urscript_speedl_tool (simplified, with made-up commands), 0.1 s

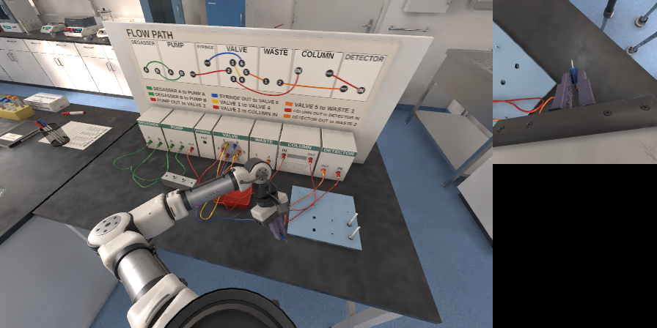R 104 587 297, 33 87 -38, -75 0 -66, 11. Base. Head -11 44. Camera 658, 0 69 72, 100 0 0

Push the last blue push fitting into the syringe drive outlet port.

speedl(in_tool([-0.023, -0.008, -0.129, 0.31, 0.00, -0.53]), a=5)
rq_move(255)
set_base([0.000, 0.000, 0.00])
set_head([0.00, 0.00])
